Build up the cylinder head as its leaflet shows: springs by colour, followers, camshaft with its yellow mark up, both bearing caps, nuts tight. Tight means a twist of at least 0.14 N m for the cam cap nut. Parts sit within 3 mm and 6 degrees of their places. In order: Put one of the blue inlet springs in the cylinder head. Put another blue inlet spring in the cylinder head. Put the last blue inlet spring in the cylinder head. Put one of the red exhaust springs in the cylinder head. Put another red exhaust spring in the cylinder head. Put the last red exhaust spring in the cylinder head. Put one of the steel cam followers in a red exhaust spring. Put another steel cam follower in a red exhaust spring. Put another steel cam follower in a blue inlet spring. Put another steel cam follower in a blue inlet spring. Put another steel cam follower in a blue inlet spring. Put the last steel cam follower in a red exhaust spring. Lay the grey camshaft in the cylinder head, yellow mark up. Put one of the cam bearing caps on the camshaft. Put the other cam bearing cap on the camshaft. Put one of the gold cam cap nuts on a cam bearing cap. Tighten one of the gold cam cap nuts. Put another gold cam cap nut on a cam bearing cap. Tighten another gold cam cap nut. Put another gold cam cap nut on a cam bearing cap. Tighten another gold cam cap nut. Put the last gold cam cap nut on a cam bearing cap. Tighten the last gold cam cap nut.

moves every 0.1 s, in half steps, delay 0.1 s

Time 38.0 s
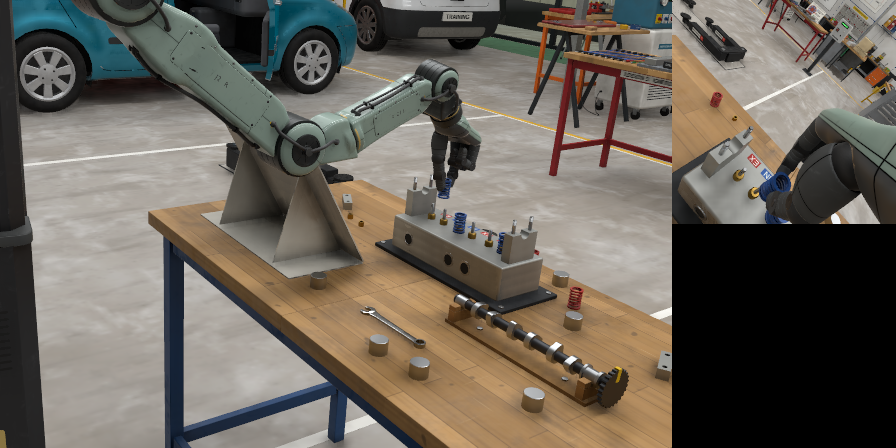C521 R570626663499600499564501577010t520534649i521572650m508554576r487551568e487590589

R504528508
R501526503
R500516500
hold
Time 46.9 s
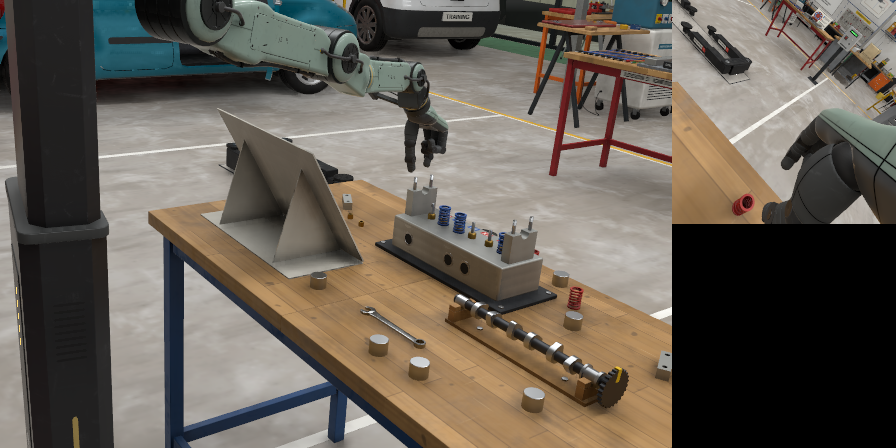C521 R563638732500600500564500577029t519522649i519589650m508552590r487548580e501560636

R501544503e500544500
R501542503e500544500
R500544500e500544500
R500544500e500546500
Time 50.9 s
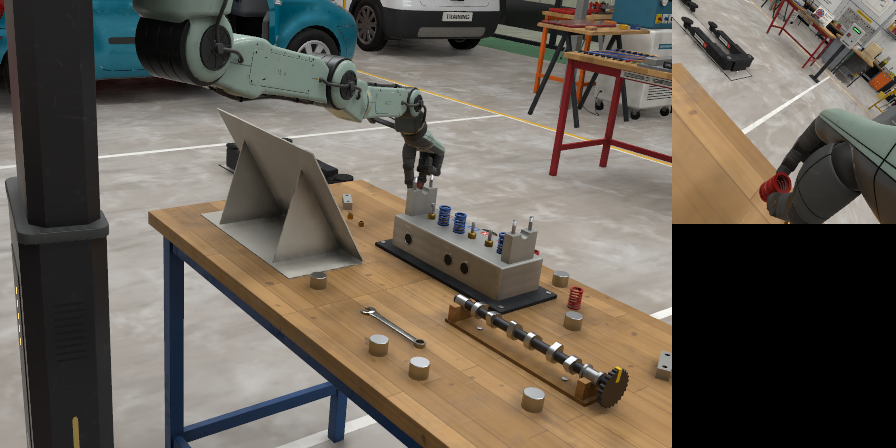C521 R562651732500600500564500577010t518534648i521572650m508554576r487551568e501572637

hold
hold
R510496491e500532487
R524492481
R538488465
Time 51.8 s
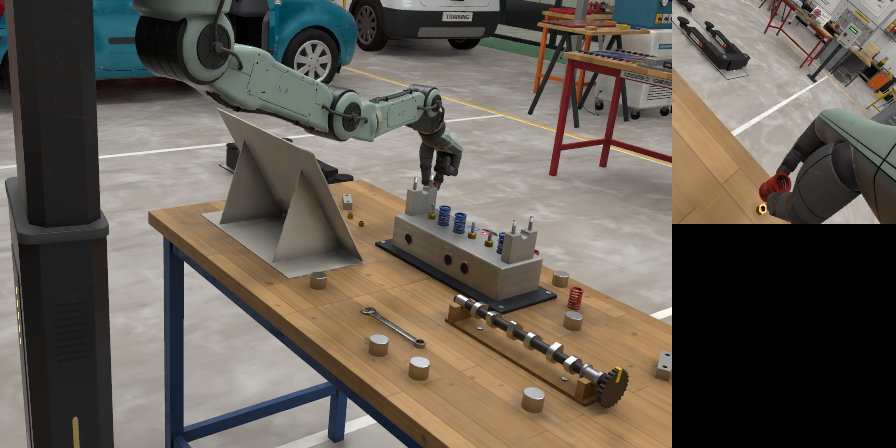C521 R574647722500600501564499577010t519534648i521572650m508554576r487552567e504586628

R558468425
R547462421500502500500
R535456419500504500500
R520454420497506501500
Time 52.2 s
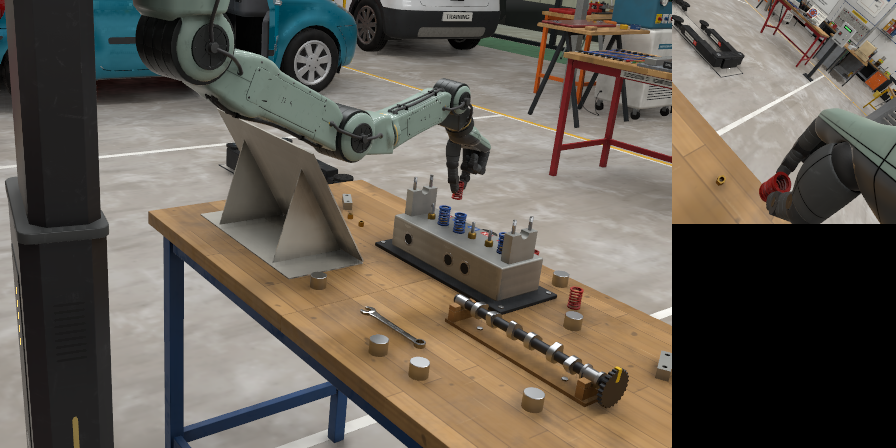C521 R586640706500600502565499576010t519534649i521572650m508554576r487552567e510594618

R507452422
R486456427499504502500
R469464432499504502500
R452474438
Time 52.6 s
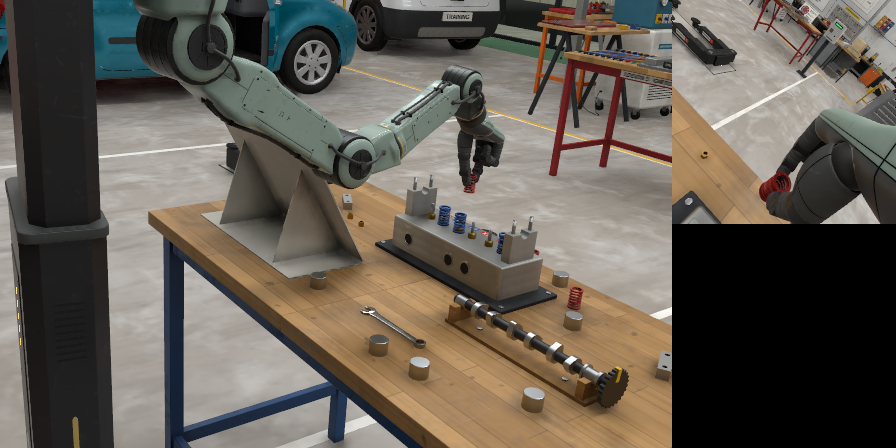C521 R587629688500600502567498574009t519534649i521572650m508554576r487552567e510604609

R432484446
R426494457
R433502468
R449510478
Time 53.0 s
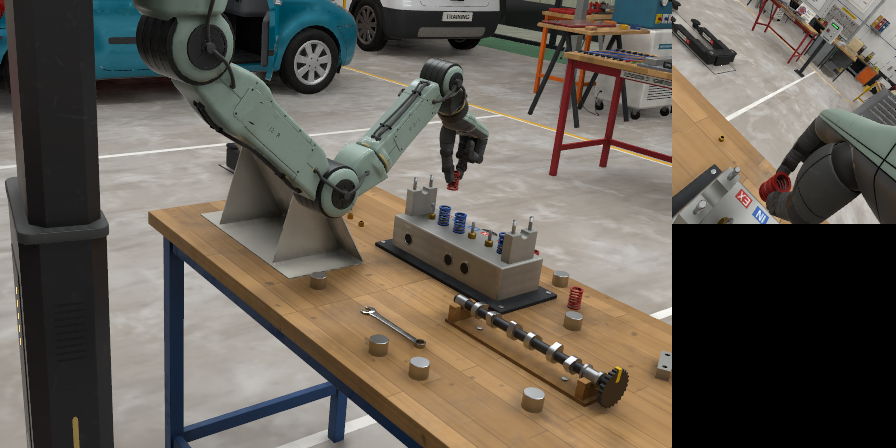C521 R574625676501600502568498573009t519534649i521572650m508554576r487552567e502616602

R466518488
R482522498
R493524502
R497520501
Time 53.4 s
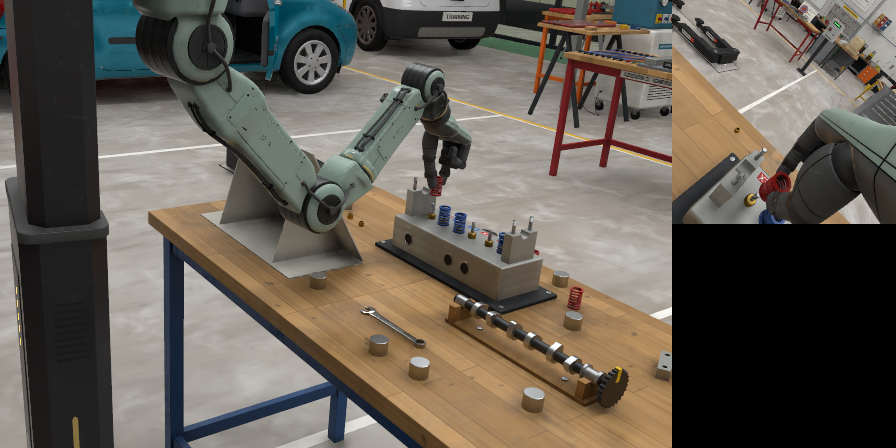C521 R566629673500600501568499573009t519534649i521572650m508554576r487552567e497622600

hold
hold
hold
hold
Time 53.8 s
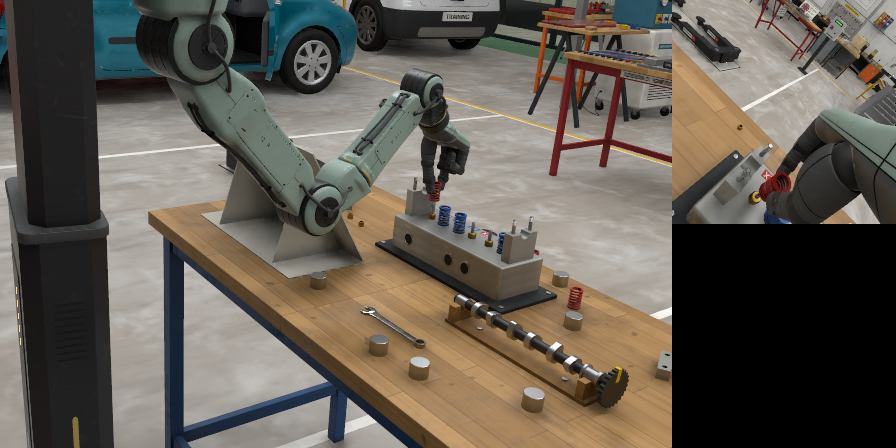C521 R566631673500600501568499573009t519534649i521572650m508554576r487552567e496622599

R499504502
R499510504
R499518504
R499522502
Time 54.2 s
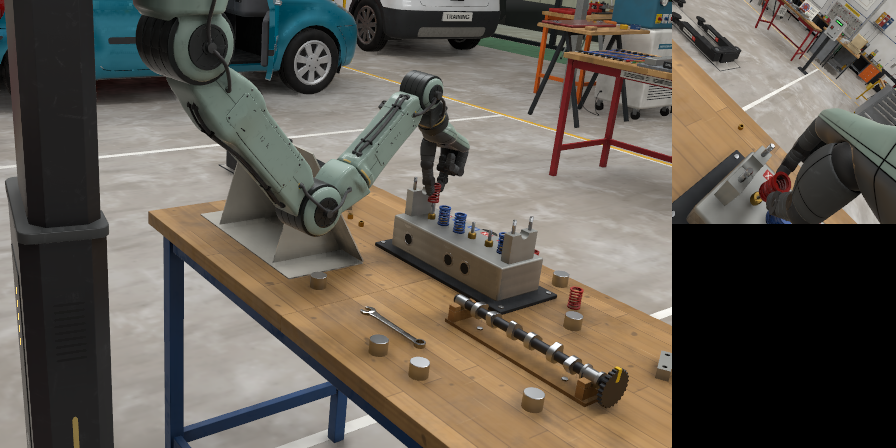C521 R566633673500600501568499573009t519534649i521572650m508554576r487552567e496623599

R500526500
R500526500
R501524498
R501520498
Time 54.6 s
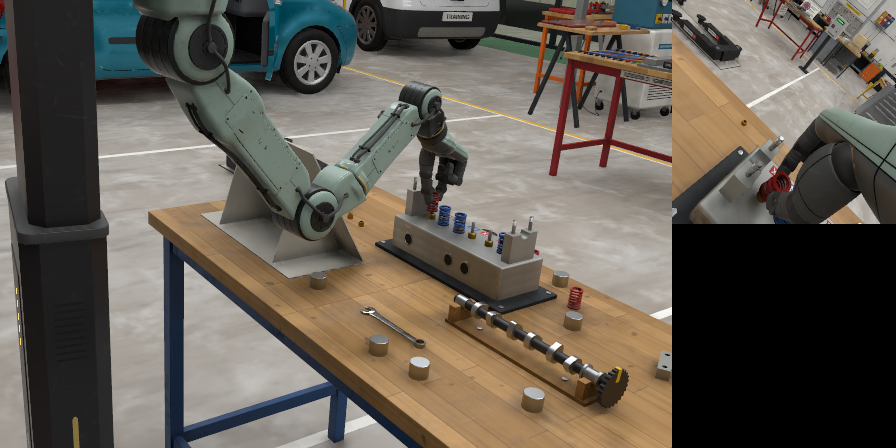C521 R566638673500600501568500573009t519534649i521572650m508554576r487552567e494624598

R500516500
R500514500t504519494
R500510500
R500508500
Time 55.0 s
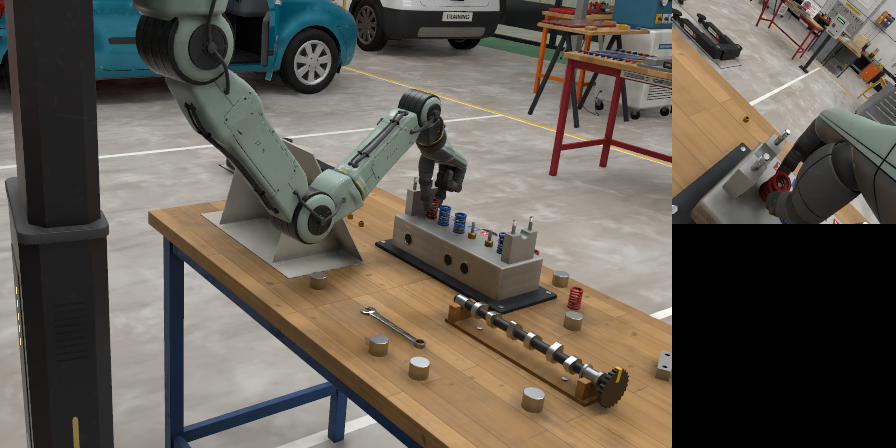C521 R566642673500600501568500573009t520534648i521572651m508554576r487552567e493626597

hold
hold
Rt502514496i502486495
Rt501505499i501495499
Rt500499500i500501500
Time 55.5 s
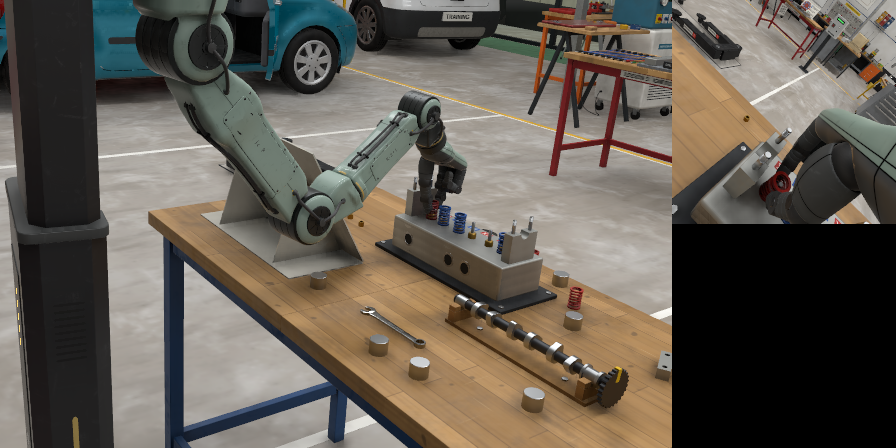C521 R566643673500600501568499573010t520534648i521572650m508554576r487552567e493626596

hold
Ri500501500
Rt501500500
Rt500498500i499503500
Rt500493500i498509499m500499503r500499504
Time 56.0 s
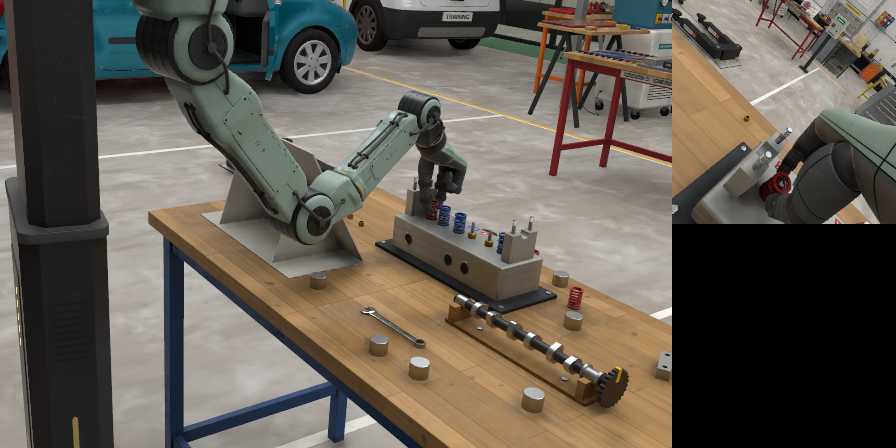C521 R566643673500600501568499573013t520532649i521574651m508554576r487552567e493626596

Rt500490500i498512499m500497505r500497507
Rt500491500i499511499m500499508r500497509
Rt500495500m500500507r500499507
Rt500499500m500501507r500500505
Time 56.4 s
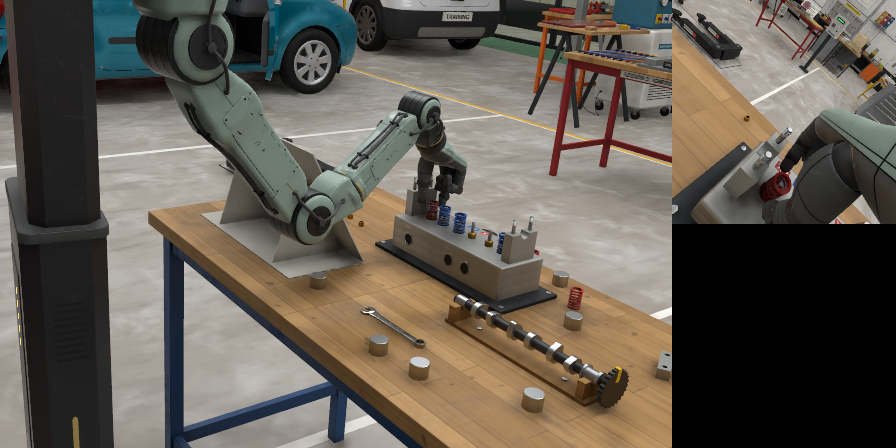C521 R566643673500600501568499573027t520523649i519586650m508551582r487549574e493626596

Rt500502500r500500503
Rm499500503
hold
hold
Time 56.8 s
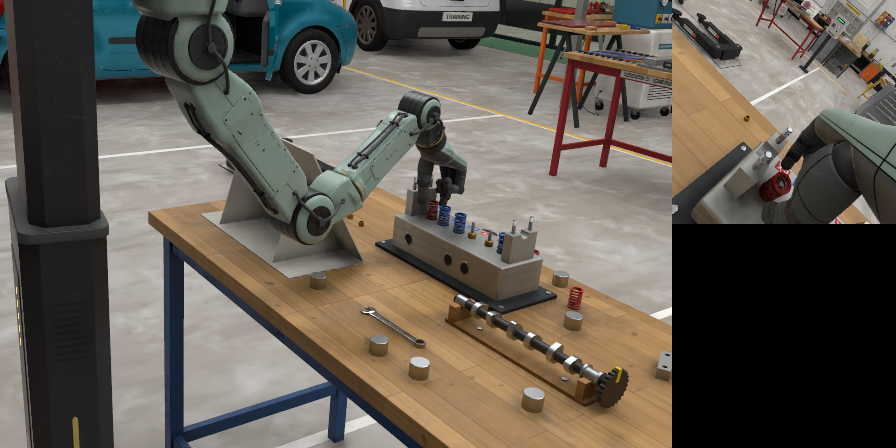C521 R566643673500600501568499573028t520523649i519589650m508552589r487548579e493626596

R500488500
R500474500
R504456499
R514446496498502499500
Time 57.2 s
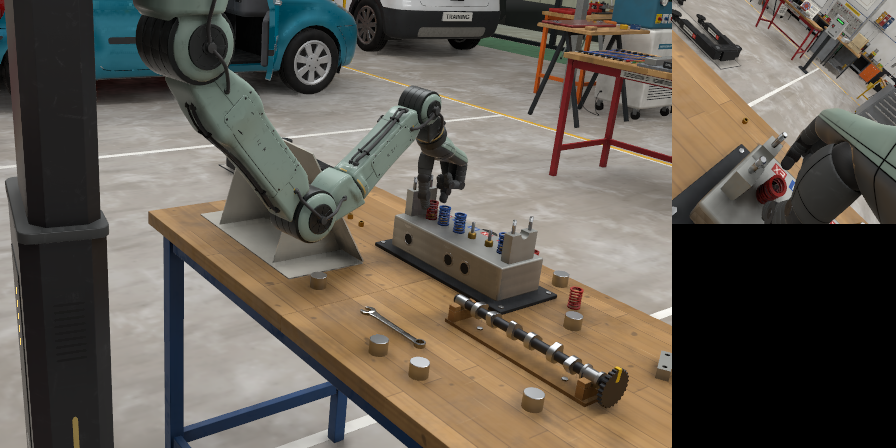C521 R566639673500600501568499573028t520523649i520589650m508552589r487548579e494625597

R541454487498510499500
R565468478500518500500
R581482474500522500500
R590492475500522500500
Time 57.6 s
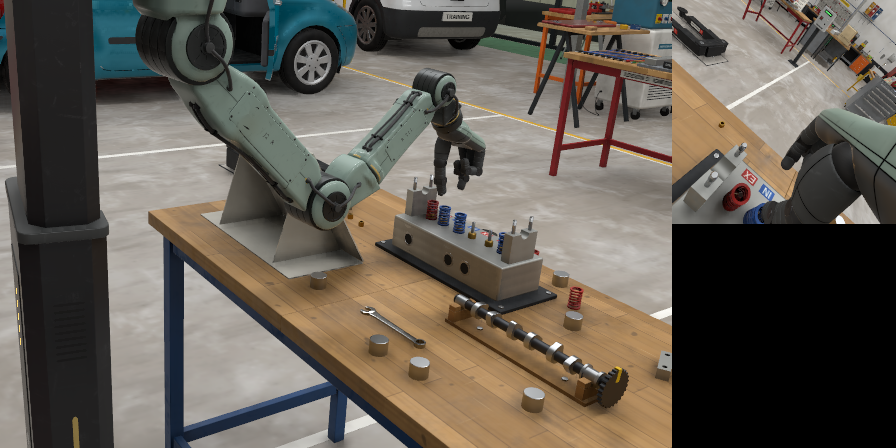C521 R576630670500600501574500567028t520523649i520589650m508552589r487548579e500620599

R590502479500522500500
R588512485501522498500
R588522485501522498500
R586530484501520498500
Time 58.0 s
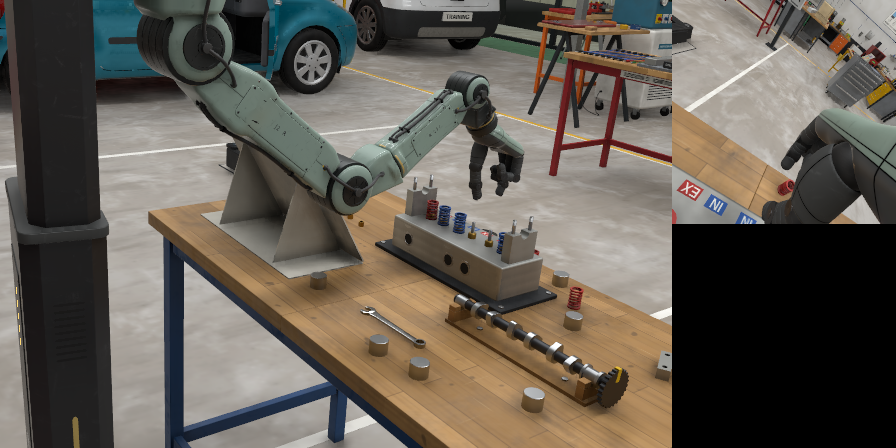C521 R596631666499600500584501553028t520523649i520589650m508552589r487549579e509612600

R586536486501520498500
R580540490501520498500
R568544492499520496500
R553546493499518496500
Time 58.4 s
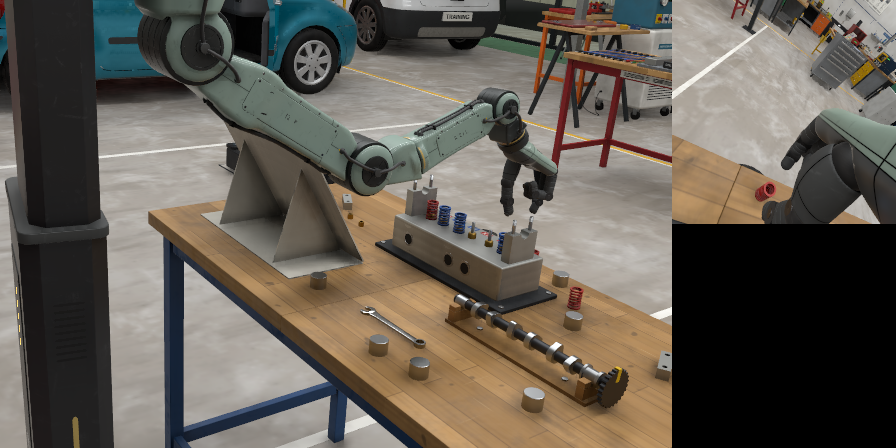C521 R614639662498600500592501540028t520523649i520589650m508552589r487549579e518602601

R536548494501510496500
R525546496
R516550497
R508550501
